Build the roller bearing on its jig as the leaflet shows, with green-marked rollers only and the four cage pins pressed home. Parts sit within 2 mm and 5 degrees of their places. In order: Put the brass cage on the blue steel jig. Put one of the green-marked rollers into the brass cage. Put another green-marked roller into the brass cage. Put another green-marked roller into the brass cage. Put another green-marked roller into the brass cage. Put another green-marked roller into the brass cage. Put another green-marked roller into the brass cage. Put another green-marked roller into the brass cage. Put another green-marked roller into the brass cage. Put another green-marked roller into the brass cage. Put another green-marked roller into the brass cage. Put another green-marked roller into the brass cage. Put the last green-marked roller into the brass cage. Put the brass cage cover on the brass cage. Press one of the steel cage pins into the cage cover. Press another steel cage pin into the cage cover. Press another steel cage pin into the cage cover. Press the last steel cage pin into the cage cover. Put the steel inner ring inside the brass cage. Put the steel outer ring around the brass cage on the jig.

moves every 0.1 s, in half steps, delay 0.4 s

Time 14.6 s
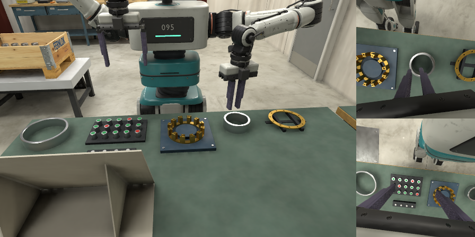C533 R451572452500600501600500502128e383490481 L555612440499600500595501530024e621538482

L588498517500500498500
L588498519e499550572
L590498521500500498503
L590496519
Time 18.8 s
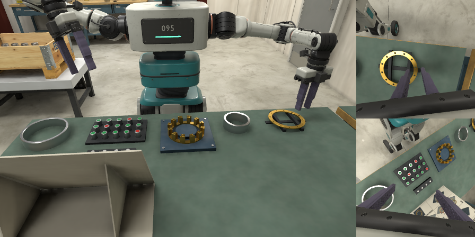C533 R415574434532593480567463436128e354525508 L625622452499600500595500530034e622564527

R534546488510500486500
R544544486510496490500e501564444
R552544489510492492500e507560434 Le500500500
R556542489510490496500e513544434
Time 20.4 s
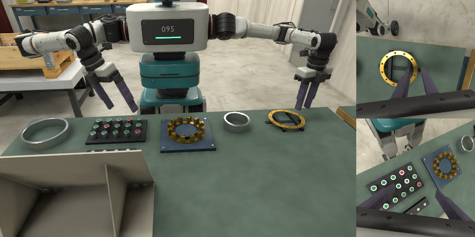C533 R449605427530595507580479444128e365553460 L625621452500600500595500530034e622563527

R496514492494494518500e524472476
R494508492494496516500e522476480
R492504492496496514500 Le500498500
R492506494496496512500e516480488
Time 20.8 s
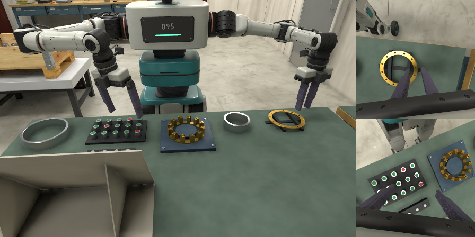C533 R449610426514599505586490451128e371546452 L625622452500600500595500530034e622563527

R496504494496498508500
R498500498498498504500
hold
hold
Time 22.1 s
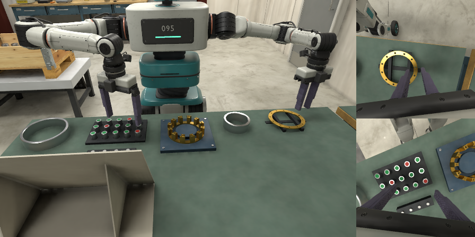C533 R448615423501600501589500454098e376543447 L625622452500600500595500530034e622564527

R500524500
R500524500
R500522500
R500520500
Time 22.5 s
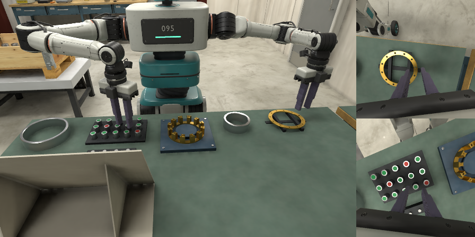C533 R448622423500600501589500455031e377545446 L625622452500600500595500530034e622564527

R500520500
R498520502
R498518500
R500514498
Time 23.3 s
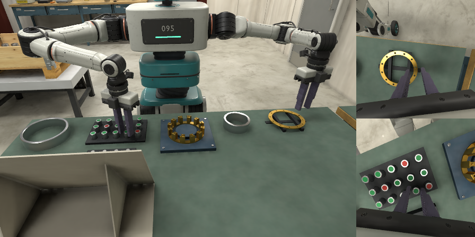C533 R447630423500600501589500454031e377549446 L625622452500600500595500530034e622564527

hold
hold
hold
hold
hold
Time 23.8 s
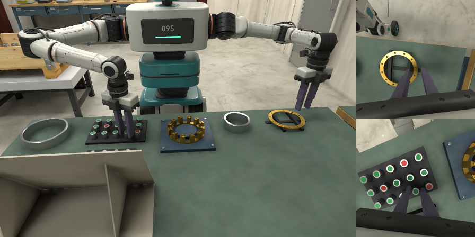C533 R447631423500600501589500455025e377549446 L625622452500600500595500530034e622564527

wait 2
R500492502
R500480502
R500462500
R504448498
R522440498
R544442498
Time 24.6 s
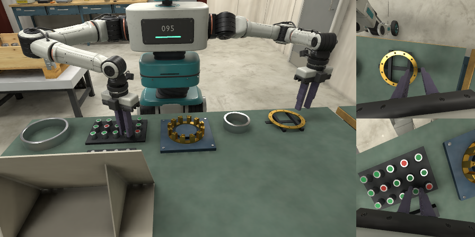C533 R447630424500600501589500455021e377548446 L625622452500600500595500530034e622564527

R568464499
R584486497e575482453
R590496495
R590498495498502500500
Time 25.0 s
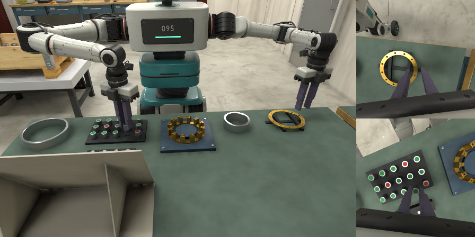C533 R451618423501600501589500455021e380543444 L625622452500600500595500530034e622564527

R590498497
R590498497
R590498497
R590498495
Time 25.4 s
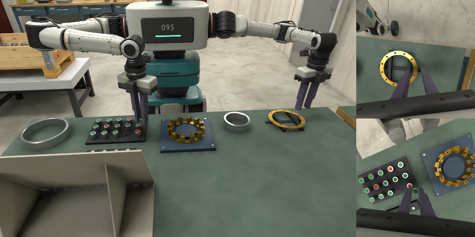C533 R469615422500600501589501454021e398541433 L625622452500600501595500530034e622563527

R590498495
R590500497
R588498497
R582498497
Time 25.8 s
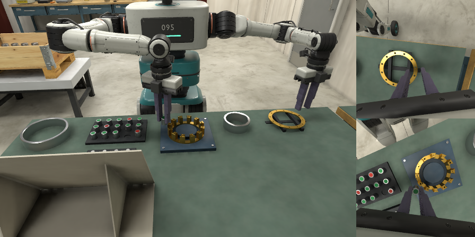C533 R489614421499600501589501454021e418541428 L625622452500600501595500530034e622563527

R568502497
R550506497
R528514496
R512522496
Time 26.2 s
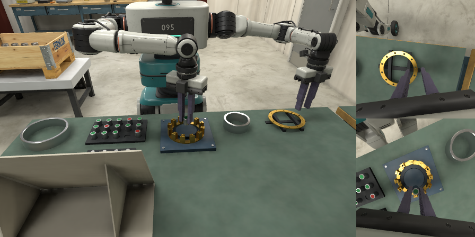C533 R509614421499600501589501454021e437542428 L625622452500600500595500530034e622563527

R504524498
R500518500
R500510500
hold
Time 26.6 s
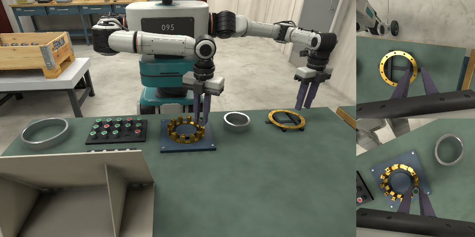C533 R518617420500600500589501454021e445544429 L625622452500600500595500530034e622563527

hold
hold
R498500500
R496502502
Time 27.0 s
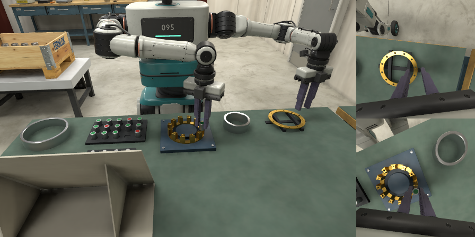C533 R519620420500600500589500454021e445546429 L625622452500600500595500530034e622563527

R498504502
R500506500
R500510500
R500514500
R500516500
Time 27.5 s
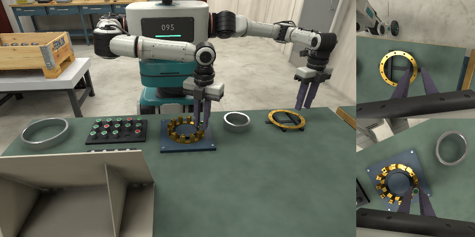C533 R518620420500600500589500454021e444546429 L625622452500600500595500530034e622563527

R500516500
R500516500
R500516500
R500512500
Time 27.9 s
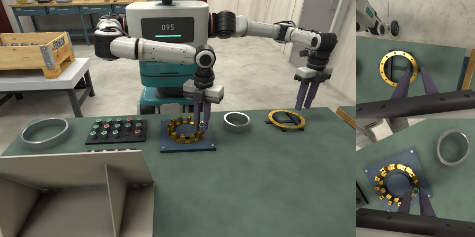C533 R518623420500600500589500454021e445547429 L625622452500600500595500530034e622563527

R500508500
R500506500
hold
hold
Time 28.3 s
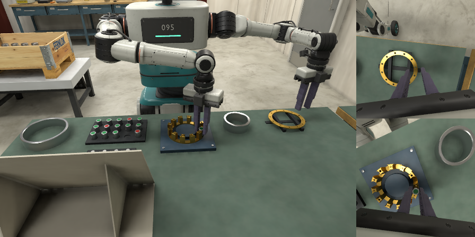C533 R518627420500600500589500454021e445549429 L625622452500600500595500530034e622563527

hold
hold
R500502500500500500514
R500502500500500500508
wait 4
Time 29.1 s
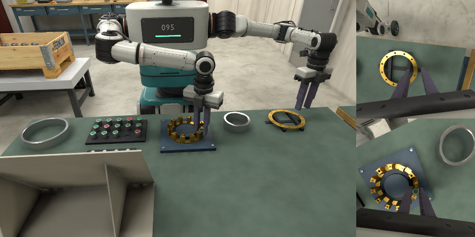C533 R518627420500600500589500454021e445549429 L625622452500600500595500530034e622563527

hold
hold
hold
hold
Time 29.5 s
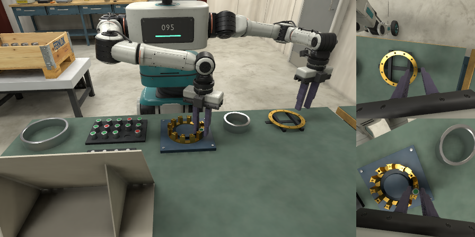C533 R518628420500600500589500454029e445550429 L625622452500600500595500530034e622563527

R500494500
R500488500
R500474500
R498456500
R480452500500502500500
R452462499500508500500
R428478499500514500500
R416492501500516500500e418484495
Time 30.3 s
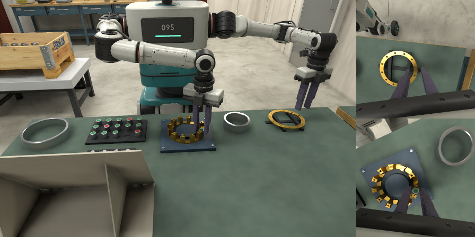C533 R518623420500600500589500454029e444546429 L625622452500600500595500530034e622563527

R412500503500516500500
R412504505502516502500
R412504503502516502500
R410504503502516500500
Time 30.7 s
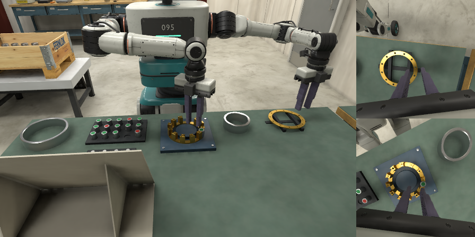C533 R507616420500600500585499447029e429542428 L625622452499600500595500530034e622564527

R410504503502516500500
R412504503502516502500
R412502503502516502500
R410502503500516502500e420496535
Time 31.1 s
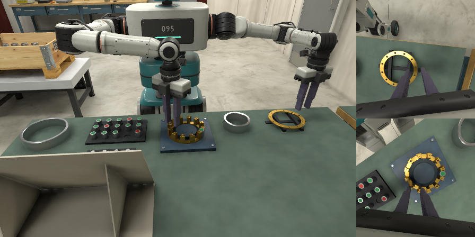C533 R487617421501600500578499437029e410542430 L625622452499600500595500530034e622564527

R410504503500516502500 Le500496500
R412506503502516500500
R416504503502516500500e431502549
R420500501500516502500
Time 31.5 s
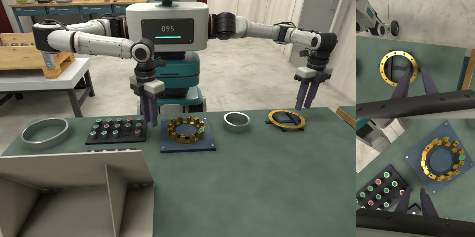C533 R467617422501600500569499428029e391542437 L625622452499600500595500530034e622563527

R430506501500514502500
R446514499500510502500
R466520498500506502500
R486528500
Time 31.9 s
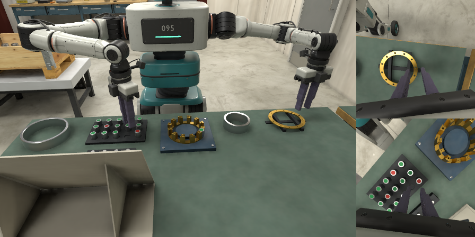C533 R448618423501600500560499420029e375542448 L625621452499600500595500530034e622563527

R496528500
R500522500
R500514500
R500506500
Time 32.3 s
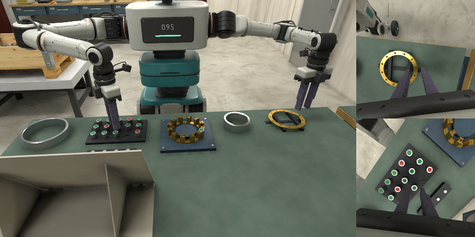C533 R438622423501600500554500416029e370545453 L625622452500600500595500530034e622563527

hold
hold
R500504502
R498506502
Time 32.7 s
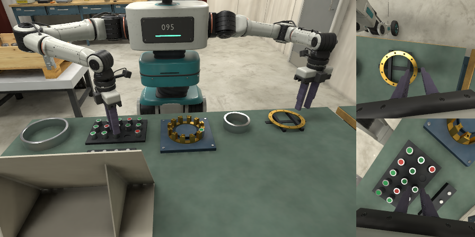C533 R437626423500600500554500416029e370546453 L625622452500600500595500530034e622563527

R498510502
R498516502
R500518502
R500516500
R500512498
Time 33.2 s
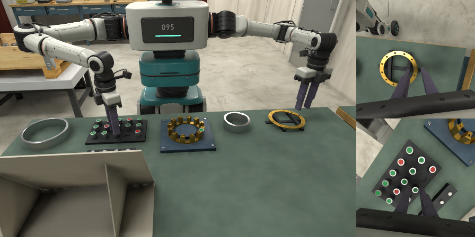C533 R437627423500600500554500416029e370547453 L625622452500600500595500530034e622563527

hold
R500502500
R500502500500500500471
hold
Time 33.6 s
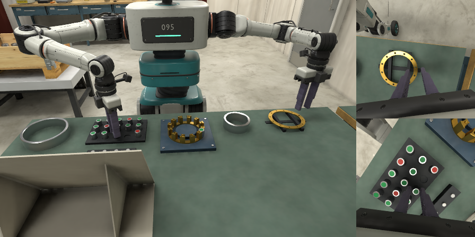C533 R437631423500600500554500416029e370549453 L625622452500600500595500530034e622563527

hold
hold
hold
hold
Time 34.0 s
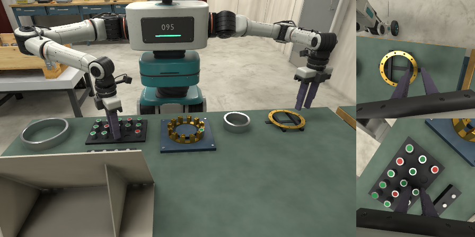C533 R437631423500600500554500416029e370549453 L625622452500600500595500530034e622563527

hold
hold
R500490502
R500478502
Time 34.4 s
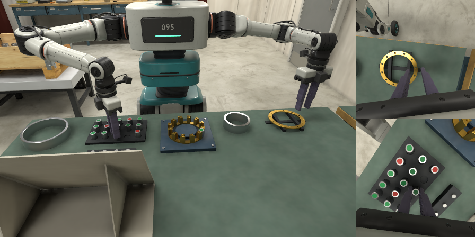C533 R437631423500600500554500416021e370549453 L625622452500600500595500530034e622563527

R500460500
R506444498e500472502
R526440496
R552446495
R576466491
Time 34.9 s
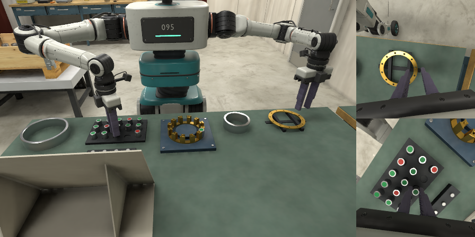C533 R437626423500600500554500416021e369547454 L625622452500600500595500530034e622563527

R590488489
R594498489
R594500489500500498500e579492451
R594500489
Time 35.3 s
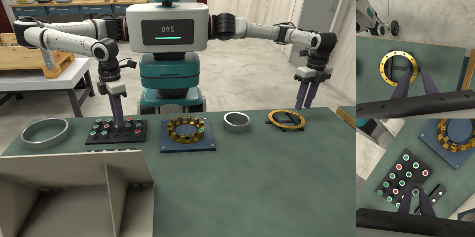C533 R448616422500600500554500416021e377541447 L625622452500600500595500530034e622565526

R594500489
R592498489
R592496489
R592496489
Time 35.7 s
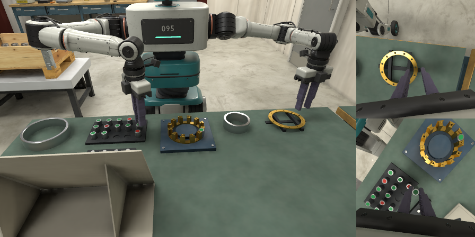C533 R468615419500600501554501416021e396540435 L625622452500600500595500530034e622563527

R592498489
R590498491
R586498491
R574500493
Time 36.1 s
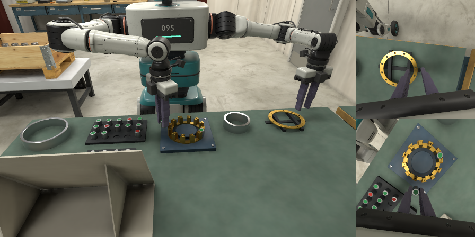C533 R489615417500600501554501416021e416540429 L625622452500600500595500530034e622563527

R556504493
R534514494
R516524496
R504524498
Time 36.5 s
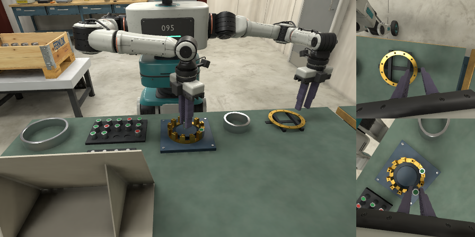C533 R508615415500600501554501416021e435542428 L625622452500600500595500530034e622563527

R502520498
R500510500
hold
hold
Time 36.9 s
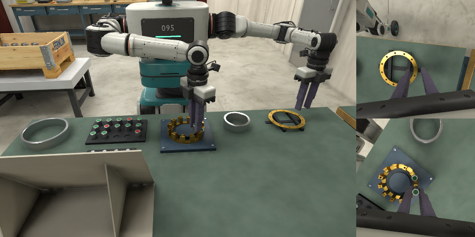C533 R513619414500600501554500416021e440544428 L625622452500600500595500530034e622563527

hold
R502500500
R502502500
R500506502
R500508502
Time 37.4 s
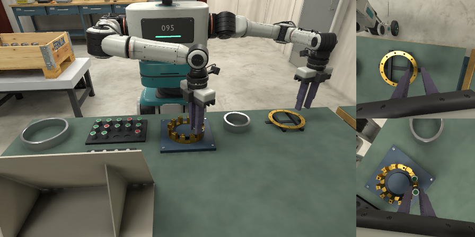C533 R513620414500600500554500416021e440545428 L625622452500600500595500530034e622563527

R500510500
R500512500
R500516500
R500516500
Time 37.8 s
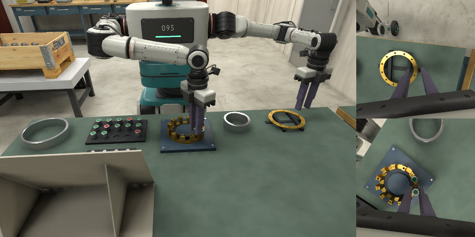C533 R513621414500600500554500416021e440545428 L625622452500600500595500530034e622563527

R500516500
R500514500
R500512500
R500510498
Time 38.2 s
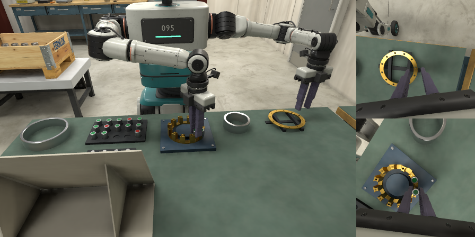C533 R513625414500600500554500416021e440547428 L625622452500600500595500530034e622563527

R500506500
R500502500
hold
R500500500
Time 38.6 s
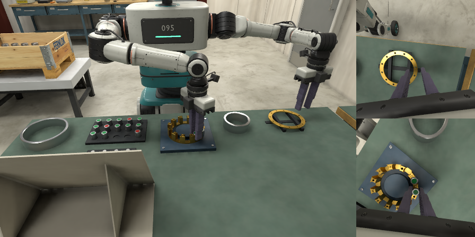C533 R513628414500600500554500416021e440549428 L625622452500600500595500530034e622563527

hold
hold
hold
R500500500500500500515
R500500500500500500508
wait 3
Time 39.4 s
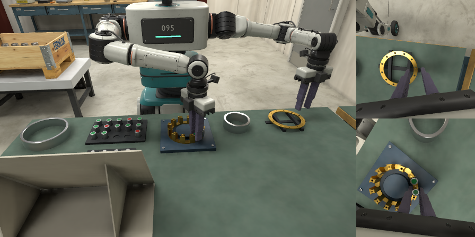C533 R513628414500600500554500416021e440549428 L625622452500600500595500530034e622563527

hold
hold
hold
hold
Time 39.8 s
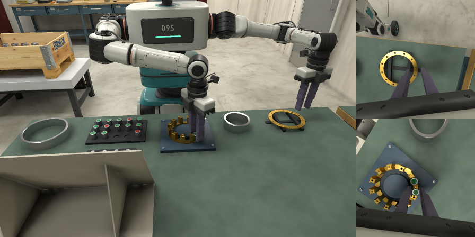C533 R513628414500600500554500416029e440549428 L625622452500600500595500530034e622563527

hold
R500498500
R500492500
R500482500
R500466502
R494454504500502500500
R470456510500508500500
R446468517500514500500e442470495
R430484525500518500500 Le500502500
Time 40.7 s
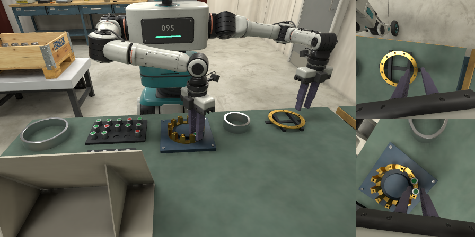C533 R513625414500600500554500416029e440547428 L625622452500600500595500530034e622563527

R422498529502522500500
R418504531502522500500
R418504529500522502500
R418506531502522502500e426490513
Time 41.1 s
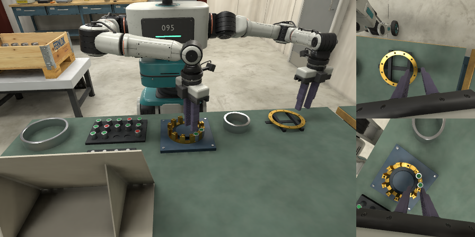C533 R505617417501600500548499412029e428541428 L625622452500600500595500530034e622563527

R420504529502522502500
R420504529502522500500
R420504529502522500500
R424502527502522502500
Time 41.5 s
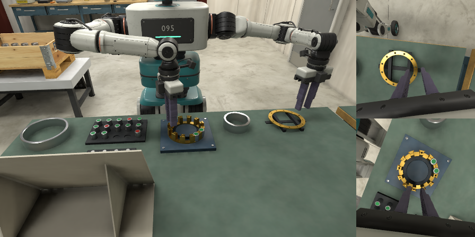C533 R487617424501600499532499405029e410540430 L625622452499600500595500530034e622563527

R430504527500520502500
R446510521500514502500
R462516514502510502500
R478526508502506502500
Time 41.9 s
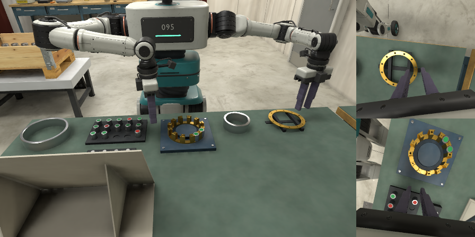C533 R469618431502600500515500401029e392540436 L625622452499600500595500530034e622563527

R492532502
R498528500
R500518500
R500510500
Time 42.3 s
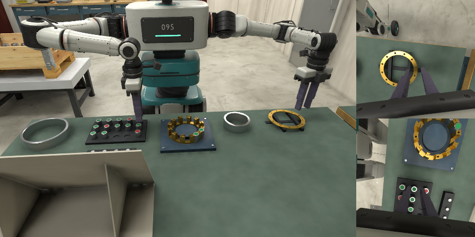C533 R458621435501600500505500400029e384542441 L625622452499600500595500530034e622563527

hold
R500500500
hold
hold
